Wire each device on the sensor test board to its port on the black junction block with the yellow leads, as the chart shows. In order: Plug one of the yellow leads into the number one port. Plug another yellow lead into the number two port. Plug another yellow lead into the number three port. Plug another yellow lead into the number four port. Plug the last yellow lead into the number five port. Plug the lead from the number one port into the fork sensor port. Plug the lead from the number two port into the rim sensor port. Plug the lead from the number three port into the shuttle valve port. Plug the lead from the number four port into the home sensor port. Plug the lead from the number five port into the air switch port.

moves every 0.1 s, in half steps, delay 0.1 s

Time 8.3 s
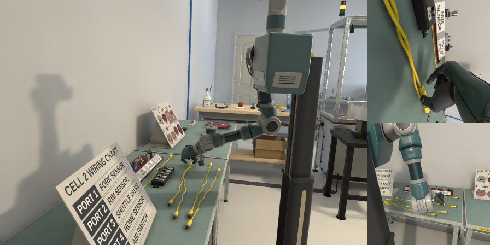C511 R513636644513571570402500519016t515525624i515569625m506543574r490541566l478539560e609572614

R490502501
R493506500
R501498498t501501500
R503498499
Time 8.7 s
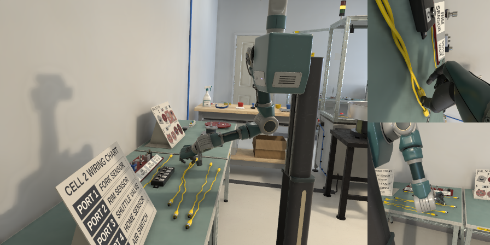C511 R511636644513571570402500519018t513523624i515569625m506543574r490541566l478539560e606573616

Rt503502500
hold
hold
Rt502502500
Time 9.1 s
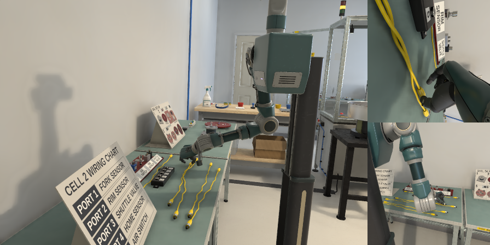C511 R512636644513571570402500519017t514524624i515569625m506543574r490541566l478539560e607572616

R499500497
R497502498
R497504498t503503500
R498508499
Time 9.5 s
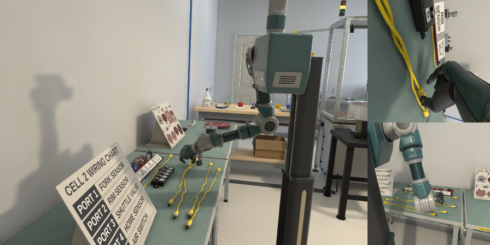C511 R511636644513571570402500519018t514524624i515569625m506543574r490541566l478539560e607573616

R501500498
R498496499t504505500
R498498499500500500500
Rt502503500
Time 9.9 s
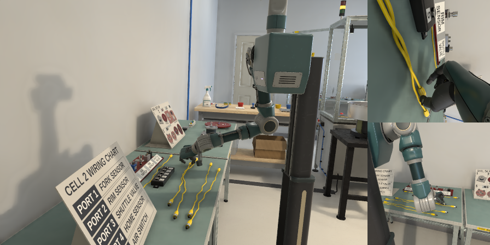C511 R511636644513571569402500519016t516525625i515569625m506543574r490541566l478539560e607573616

Rt500501500
R501498498t499500500
Rt499503500
R501500498t499506500i500497501
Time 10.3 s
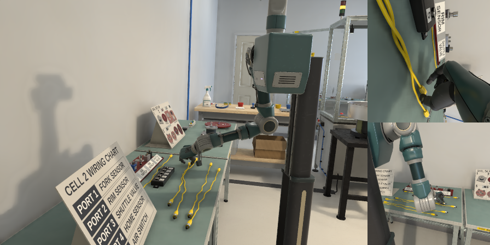C511 R511636644513571569402500519014t517527625i515569625m506543574r490541566l478539560e606573616

R501504498
Rt499505500i500496500
R501502498t499500500i500493500
hold
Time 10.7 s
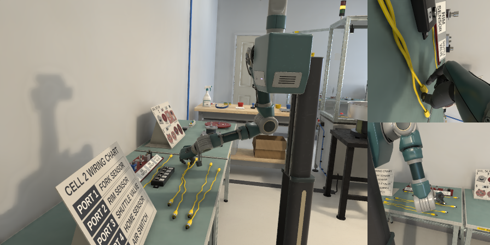C511 R511636644514571569402500519008t515532625i515566626m506543574r490541566l478539560e606573615

Ri500494500
Ri501493500
Ri501493500
Rt501507498i501494498
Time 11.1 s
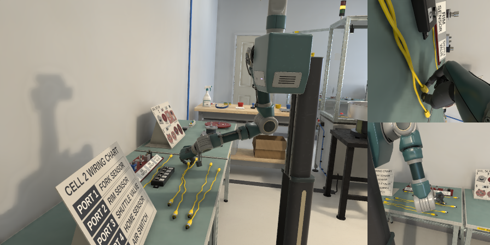C511 R511637644513571569402500519006t514531625i516559626m506543574r490541566l478539560e606573615

Rt502523492i503482491m500500498r500500498l501500498
R501494498t505536484i506470483m500500497r500500497
R501486498t505539481i507465479m500500497l501500497
R499478497m500500497r500500497
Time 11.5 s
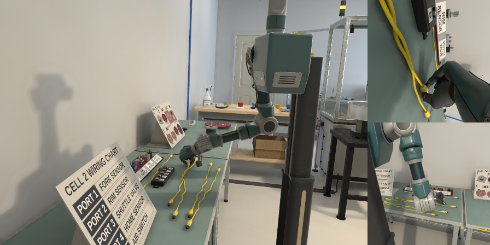C511 R511636644513571569402500519002t515533624i516556625m506544572r490540565l479539558e606573615

R500474493i507465479m500500497r500500497l501500497
R499470490i507465479m500500497
R499468487m500500497r500500497l500500498
R499476490m500500497l500500498
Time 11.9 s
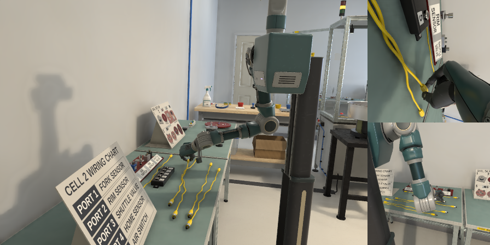C511 R511631643513571569402500519001t514535624i517556625m506544569r490540561l479539555e608572616

hold
Rt506536481m500500497r500501497l500501498
hold
hold
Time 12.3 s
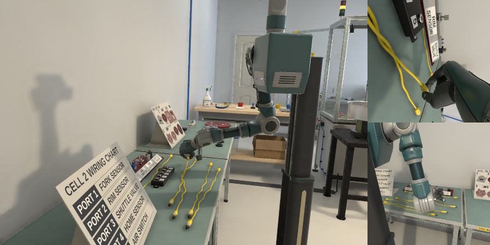C511 R511628642514571569402500519001t514535624i516557625m506544565r490541558l479540552e608572615

Rt506536482m500501498r500501499l500501499
hold
R500500496
Rr499501499l500501499
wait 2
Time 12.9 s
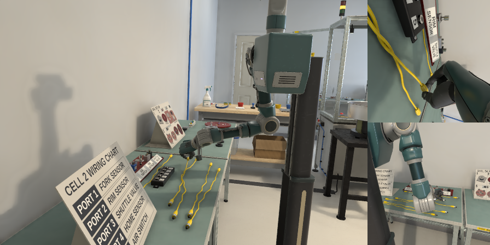C511 R511628642514571569402500519001t515535624i516557625m506545563r490542556l478541551e608572615

hold
hold
R519494496500510500500e505496508
R539492494500522500500e510496506
R552508493500528500500e510498499
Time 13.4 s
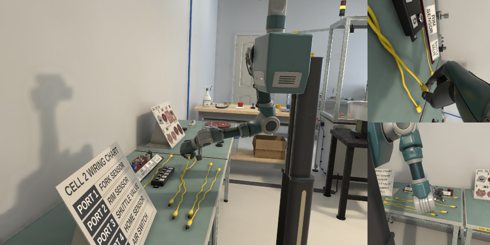C511 R513628642517571569403500524001t515535624i516557625m506545563r490542556l478542550e608572616

R553530491498528499500e504498500
R538538493500520500500e499500502
R518534497500510500500
R506522499
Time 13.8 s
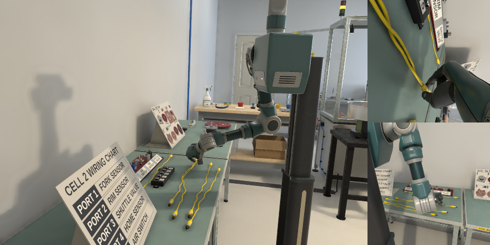C511 R522633640527571565408500539001t515535624i516557625m506545563r490542556l478542550e610572616

hold
hold
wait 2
R501502498
R501504498
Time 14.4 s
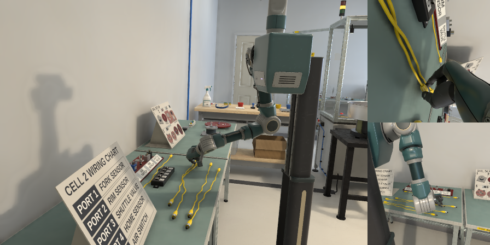C511 R523635640528571564408500540001t515535624i516557625m506545563r490542556l478542550e609572615

R501506498
R501508498
R499508497
R501498498
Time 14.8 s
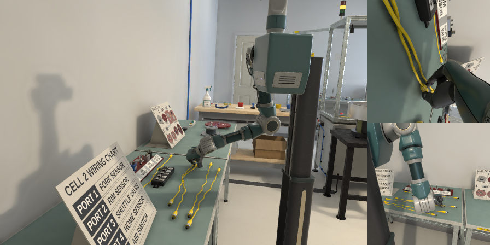C511 R523637640528571564408500540001t514535624i516557625m506545563r490542556l478542550e609572615

hold
hold
hold
hold
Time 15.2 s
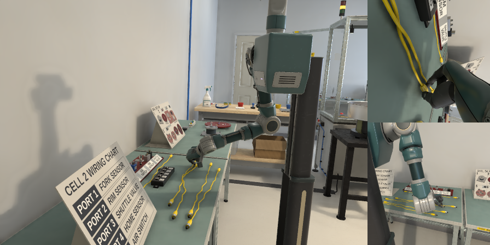C511 R523636641528571564408500540001t515535624i516557625m506545563r490542556l478542550e609572615

hold
Rt505528488i506472486
Rt502510497i502490496
R499498497t500499500i500501500
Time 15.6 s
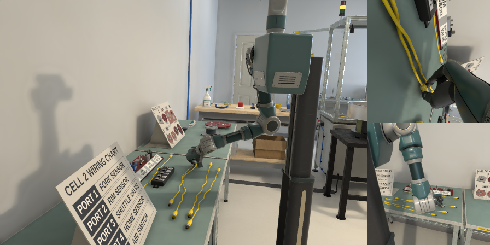C511 R523636641528571564408500540001t515535624i516557625m506545563r490542556l478542550e609572615

Ri500501500
Rt500498500i500501500
Rt500498500i500501500
Rt500495499i500505499m500500502r500499502l500499501
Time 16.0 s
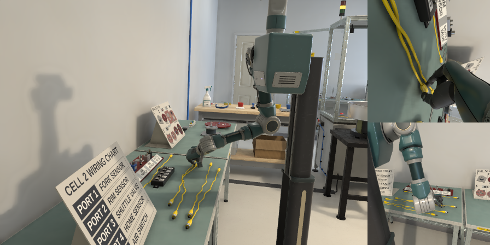C511 R523636640528571564408500540005t515532624i516559626m506545563r490542556l478542550e609572615

Rt500494500i499508500m500501504r501497503l501497503
Ri499507500m500499506r500498506l500499504
Rm500497506l501498504
Rm500499506r500500503l501500505
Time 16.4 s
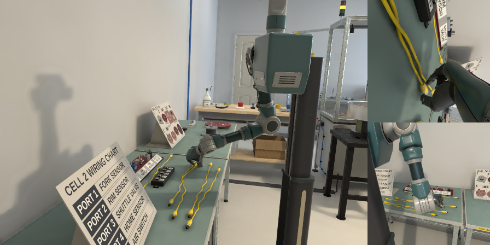C511 R523636640528571564408500540014t515526624i515567625m506545568r490540560l478540554e609572615

Rm500500505r500500502
Rt500501500m500500502r500500502l500500503
Rt500501500m500500502r500500502
R501498498r500500502l500500502
R501492498r500500502
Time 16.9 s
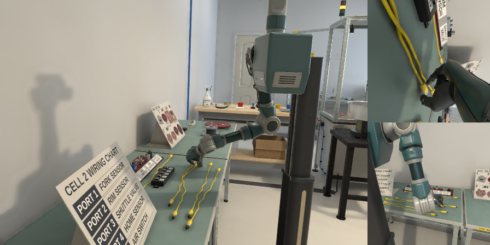C511 R523636640528571564408500540014t515526624i515568625m506543573r490540564l478539559e609572615

R501482498
R501468498
R501460498
R501470498
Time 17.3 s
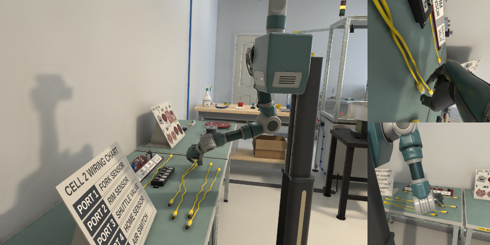C511 R523633640528571564408500540014t515526624i515568625m506543574r490540566l478539560e610572615

hold
hold
hold
R501482498t500502500i500497500
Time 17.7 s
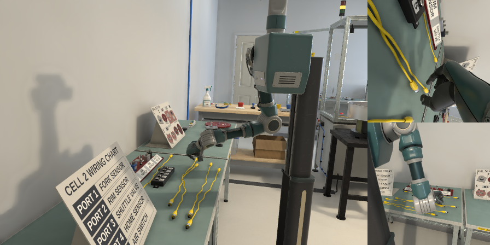C511 R523629640528571564408500540014t515526624i515568625m506543574r490540566l478539560e611572616

R501464503500498500500t501507498i501492498m500500499r500501499l501500498
R502452530500494500500t500502499i500497499m499500500r500501500l501500500
R505454563502490501500t500499500i500502500m500500501r500500501
R507476590503486499500i499504501m500500501l500500501
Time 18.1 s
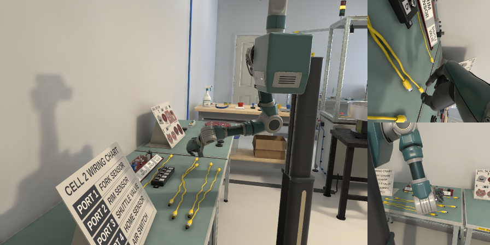C511 R523623643527571565408500538007t516531623i516562624m506543573r490540565l479539559e612570618

R506506599503484499500e517462577
R504532583500486500500t500499501
R504548557500490500500
R503550525
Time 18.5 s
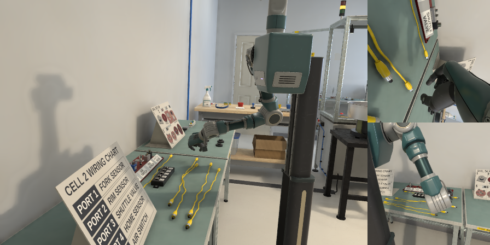C511 R524623662520571568404500529012t515528624i515566625m506543574r490540566l479539560e616564632

R500540507
R501524498
hold
hold
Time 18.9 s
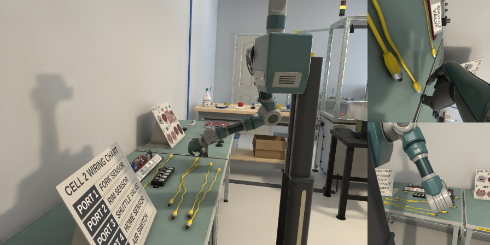C511 R524632666519570568404500527012t515527625i515566625m506543574r490540566l479539560e615564632

hold
R499500497
R499502497
R499506497
R501508498
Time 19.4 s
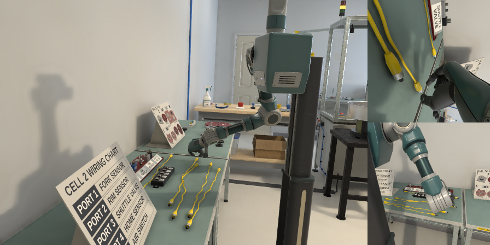C511 R524632666519570568404500527012t515527625i515566625m506543574r490540566l479539560e614564632

R501510498
R501510498
R501510498
R501512498
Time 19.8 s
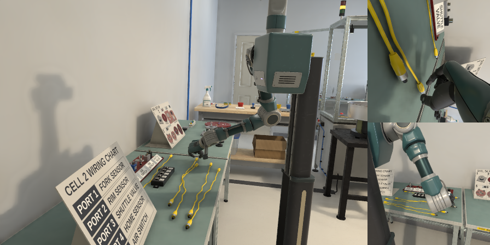C511 R524634666519571568404500527012t515527625i515566625m506543574r490540566l479539560e614565631

R501512498
R501510498
R500510500
R500510500
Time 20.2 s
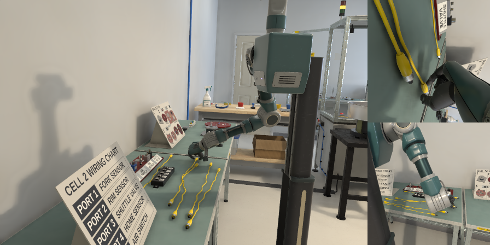C511 R524637666519570568404500527012t515527625i515566625m506543574r490540566l479539560e613565630

R499508497
R501498498
hold
Ri500501501
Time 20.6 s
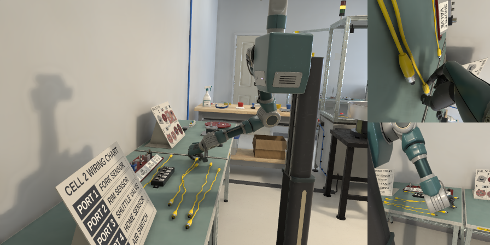C511 R524637666519570568404500527012t514527625i515566625m506543574r490540566l479539560e613566630

Ri500501500
hold
hold
Rt500506500i500496500
hold
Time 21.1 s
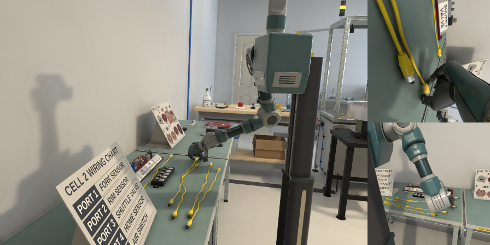C511 R524637666519570568404500527012t515527625i515566625m506543574r490540566l479539560e613566630

Rt500506500i500495500
Rt500506500i500495500
Rt500505500i500495500
hold
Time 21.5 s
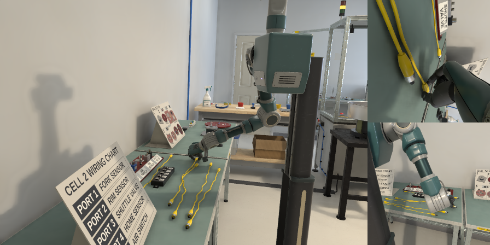C511 R524637666519570568404500527003t515534625i515562626m506543574r490540566l479539560e613566630

Rt502514495i503485495m500500499r500500498l500500499
Rt503527488i505473488m500500497r500500497l500500497
Rt503524489i505476489l501500497
Rt503524489i504475488m500500497r500500497
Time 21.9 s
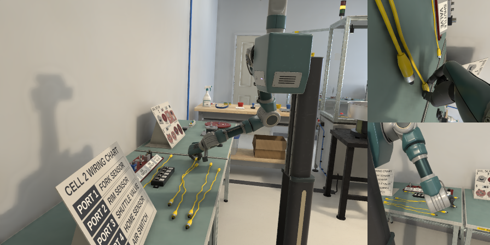C511 R524637666519570568404500527000t515537624i516560626m506543573r490540564l479539558e613566630

Rt503522490i504477489m500500497r500500497l501501497
Rt502516494i503483493m500500497
Rt503518493i500481492m500500497r500500497l500500498
Rt506521492i497478490m500500497r500500497l500500498
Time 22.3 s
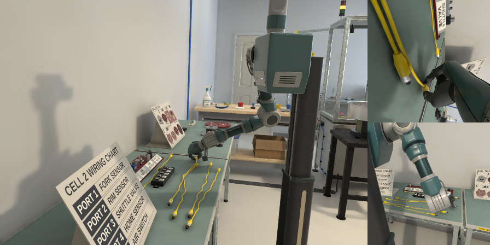C511 R524636666519570569404500527000t512537623i520559625m506544569r490540561l479540555e613565631

Rt508525489i503474488m500500497l500500498
Rt507522491i501478491m500500497r500501497l500501498
Rt508525489i498475488m500500497l500501498
Rt510529487i503472486
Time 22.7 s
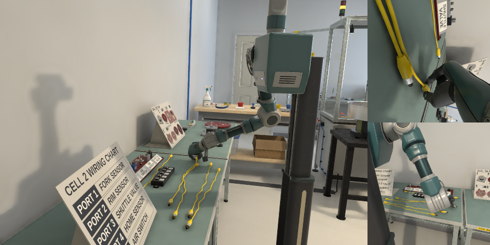C511 R524637666519570568404500527000t512536624i517559625m507544565r490540558l479541553e613566630

R500498500t509529487i505473487m500501498r500501499l500501499
R501494498t507530486i505472486l500501499
R499486497t505529487i505473487m500501499r499501499
R499478494t503521492i504481492m500501499r499501499
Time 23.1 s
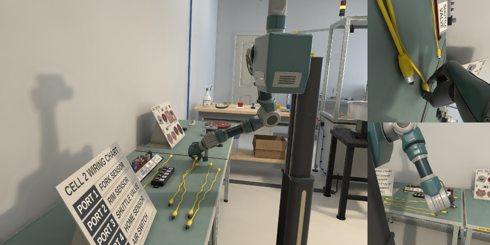C511 R524637666519571568404500527001t517536624i516559625m507545563r490541556l478542551e613565630

R499472490t502517494i503484494
R499468487r500502499
R498474489
R499486494
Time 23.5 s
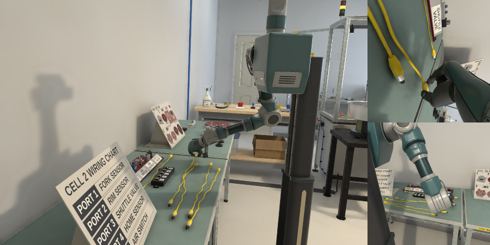C511 R523631664519570568404500527002t517536624i517560625m507545562r490543555l478542551e615565631

hold
hold
R499500497
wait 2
R499500497
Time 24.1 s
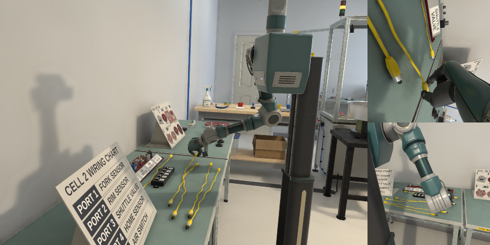C511 R523630664519570568404500527002t517536624i517560625m507545562r490543555l478542551e615565631

hold
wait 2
R505484492t501517494
R515466484502502501500
R536454473503506499500
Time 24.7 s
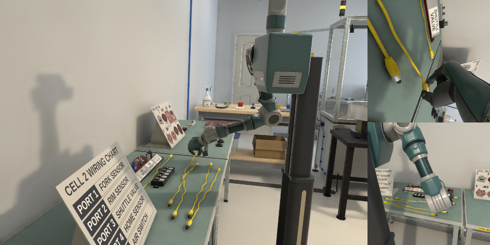C511 R524628663519570568404500527002t517536624i517560625m507545562r490543555l478542551e615564631

R558456466503510499500
R570492469506510499500t502521492i503480492r500500501e550486477
R568534479506508499500t502525489i503476489m500500501
R539556499504506498500t503528487i504473487
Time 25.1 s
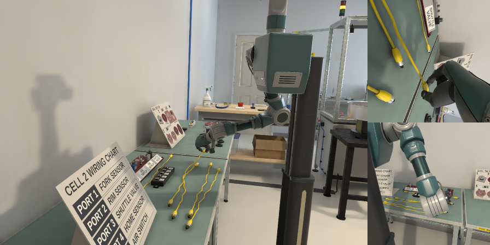C511 R536623657523569569405500533002t517536624i519560625m507545562r490543556l478542551e624562627

R506556513503504499500t502521492i500479491m500500499r500500499
R491548513t504518493i501481492m500500499
R494536506500502500500t504516494i503484494
R498518499m500500501
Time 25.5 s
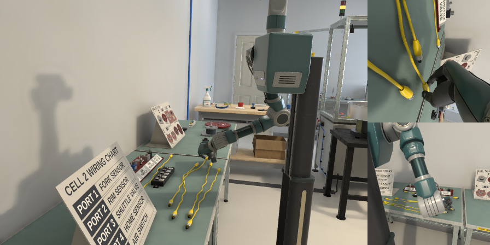C511 R538634659526567569406500535001t516536624i517560625m507545562r490543555l478542551e624564624

Ri501483493
hold
R500500500i503483494
hold
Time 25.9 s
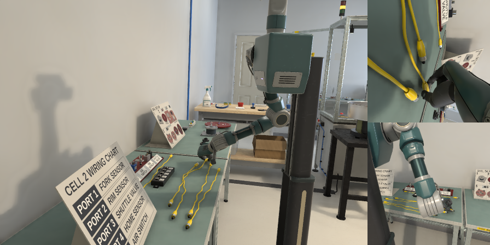C511 R538636659526568569406500535002t517536624i516560625m507545563r490543555l478542551e623564623

hold
hold
R499502497
R501504498
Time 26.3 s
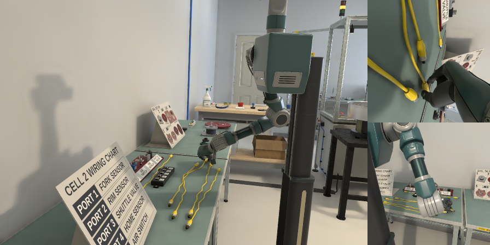C511 R538636659526568569406500535002t517536624i517560625m507545563r490543555l478542551e623564624

R501508498
R501508498
R499510497
R501498498t501518493i502481492
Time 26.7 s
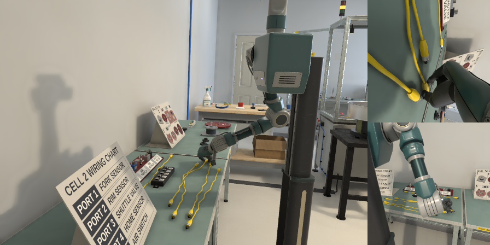C511 R538637659526567569406499535002t516536624i516560625m507545563r490543555l478542551e622565623

R501498498t502520492i503479491
hold
hold
hold
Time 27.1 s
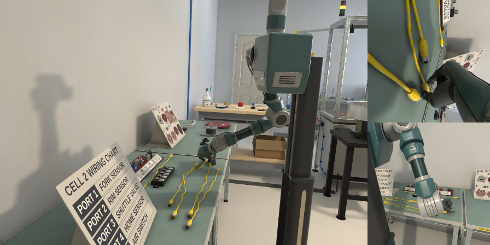C511 R538637659526568569406500535002t516536624i516560625m507545563r490543555l478542551e622565623

hold
Rt502515495i503484494
Rt501505498i501495498
R499498497t500499500i500501500
Rt500499500
Rt500498500i500502500
Rt500498500i500502500
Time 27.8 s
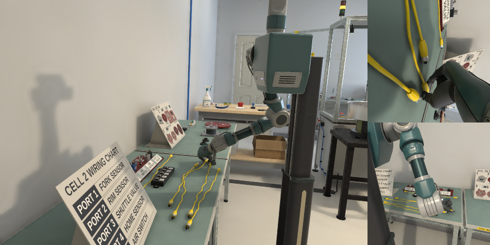C511 R538637659526568569406500535005t516534624i516561625m507545563r490543555l478542551e622565623

Rt500494500i500506500m500499502r500499501l500499501
Rt499494500i499505500m500501504r500497503
Ri499503500m500500505r500499505l501498505
Rm500499507r500499504l501499504
